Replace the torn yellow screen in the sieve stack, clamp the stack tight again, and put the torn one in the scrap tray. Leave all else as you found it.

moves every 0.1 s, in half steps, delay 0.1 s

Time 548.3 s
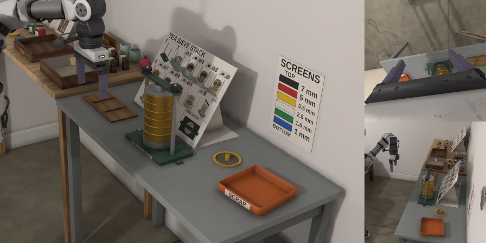C528 R443676607500600500440499580110e368644648

hold
R500496500
R500486500e500486500
R500474500e500472500
R500464500e500462500
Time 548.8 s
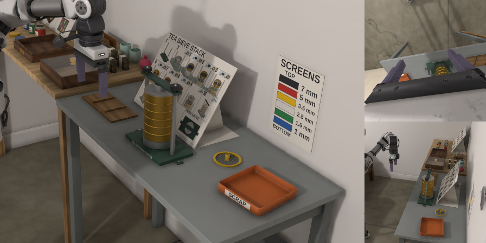C528 R444674607500600500440500580110e368643648

R500454500e501458498
R500450500e501456498
R500452500e501458498
R500460500e500460500
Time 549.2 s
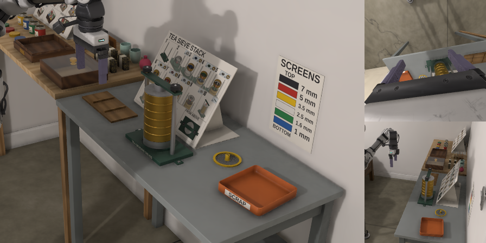C528 R444664607500600500440500580110e368634647

R500462500e500460500
R500462500e500460500
R500460500e500460500
R500460500e502460501
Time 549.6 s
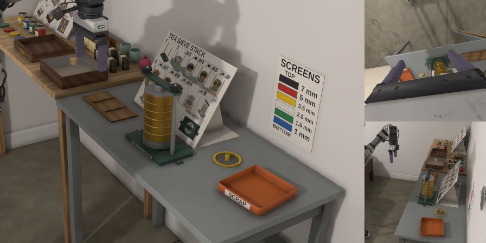C528 R444655607500600500440500580110e368625647

R500458500e502458501
R500458500e500458500
R500460500e500460500
R500462500e500460500
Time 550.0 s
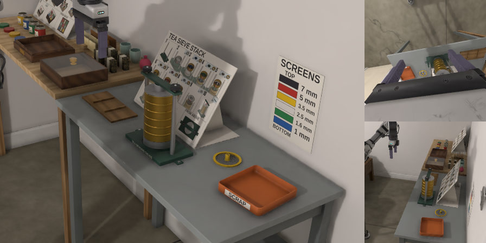C528 R444646607500600500440500580110e369616647

R500462500e500460500
R500468500e499462502
R500480500e499472502
hold
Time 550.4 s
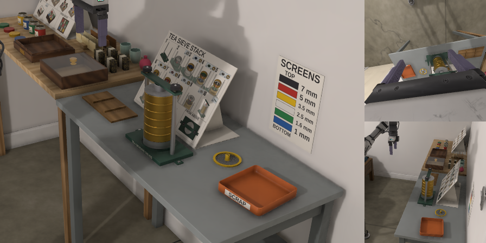C528 R444638607500600500440499580110e369607648

hold
R500498500
hold
hold
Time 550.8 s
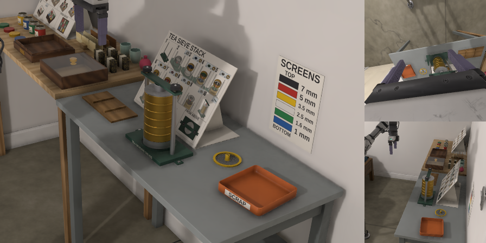C528 R444638607500600500440500580110e368606648

B501499500
B508496500
B519490500
B532484500
B543478500
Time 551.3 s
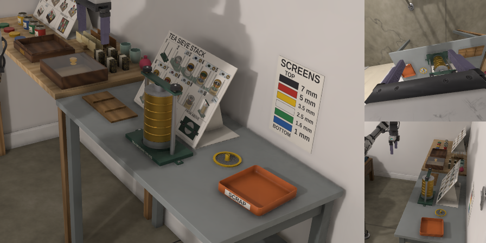C528 R447637608500600501440500580110e372605648

B550474500
B552473500
B552473500
B548475500
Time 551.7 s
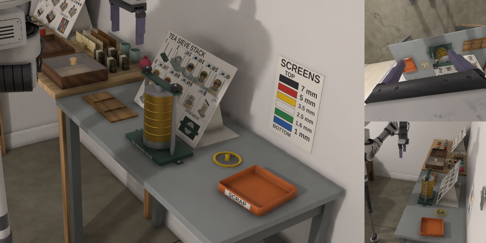C528 R471638612500600500440500580110e395605652

B541479500
B531484500
B520490500
hold
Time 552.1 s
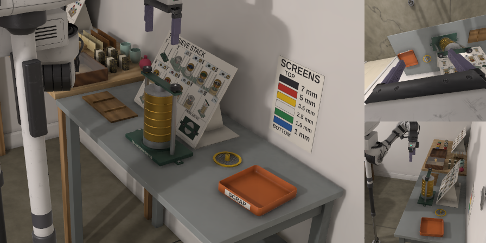C528 R491638615499600500440499580110e416605655

hold
hold
hold
hold
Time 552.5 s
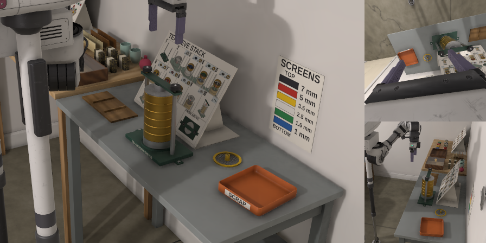C528 R492638615500600500440500580110e418605656

hold
hold
hold
hold
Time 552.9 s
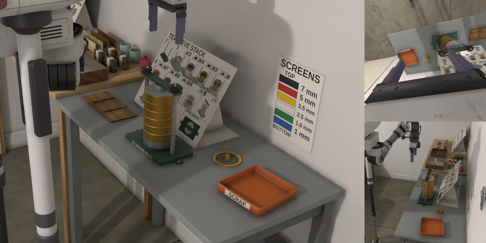C528 R493638615500600500440500580110e418605656

R504514512500502500478
R507532526498506499500
R511552542498512499500
R516566557500516500500
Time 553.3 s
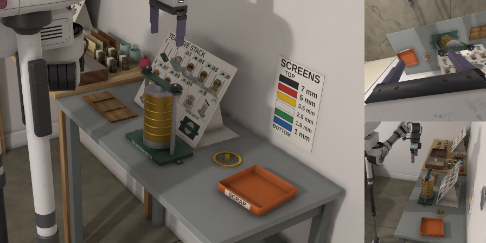C528 R494641618500600500442500582110e418608657

R517576563500518500500e495558523
R519578564500520500500e494556520
R517578563503520499500e488538511
R515578562503520499500e483520504
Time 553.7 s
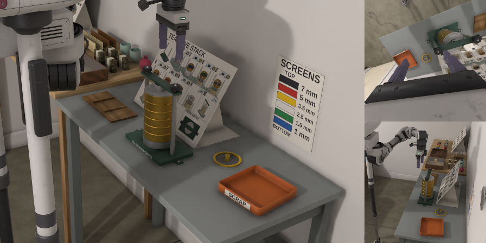C528 R497657631500600499454501589088e417621663

R512566552501516498500e486520503
R510554540500510500500
R506544520
R503534507
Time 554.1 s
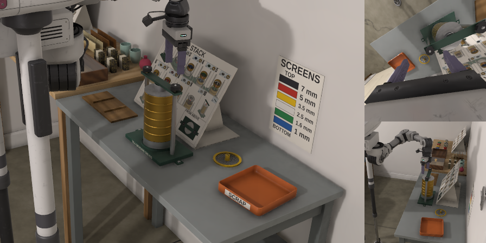C528 R500671642500600499465501594088e414627664

R500518500501500498500
hold
R500500500
hold
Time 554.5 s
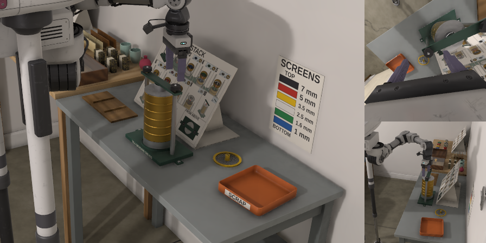C528 R500676643500600500465500594088e414629664

hold
R501514506502510501462
R502530511502518501500
R504538512500520500500
R504538509500518500500
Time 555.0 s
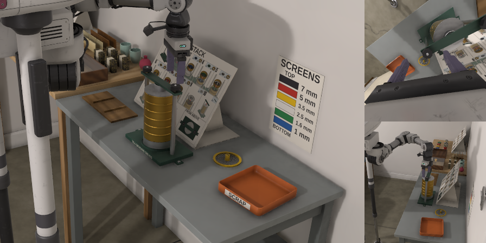C528 R500679644500600500471500596083e415631665

R501536506500510500500
R502532501
R500524500
R500516500
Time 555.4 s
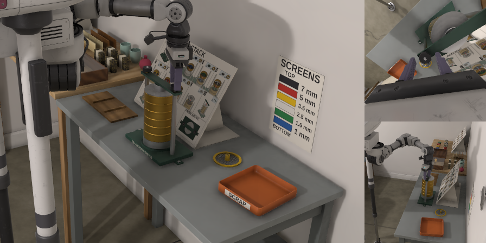C528 R501687646500600500480500598050e415636666

R500512500
R500510500
R500506500
hold
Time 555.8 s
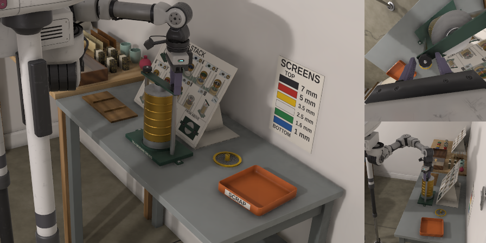C528 R501690646500600500479500598050e415637666

hold
R500504500
R500506500
R500508500
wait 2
R500502500
R500498500
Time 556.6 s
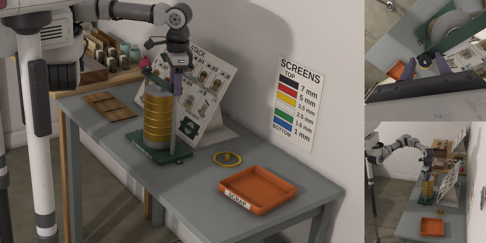C528 R501690646500600501479499598050e415637666

R500494500
R500492500500502500469
R500494500
hold
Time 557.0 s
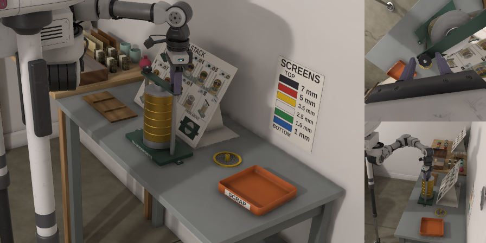C528 R501689646500600501480499598050e415637666

hold
hold
hold
hold
